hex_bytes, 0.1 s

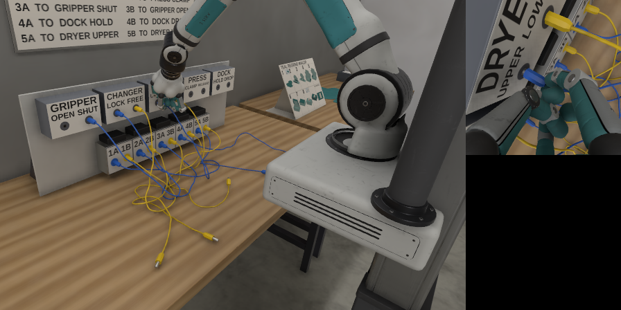R -203 363 1073, -23 83 51, 30 56 -77, 29, tips 0 29 99, 11 2 145, 16 22 108, -2 11 145, 15 4 119. Base. Camera 593, 4 45 89, 100 -9 0

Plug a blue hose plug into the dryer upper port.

7FC7F1804800800800D3D800800800800800800800800800800800800800800800800800800
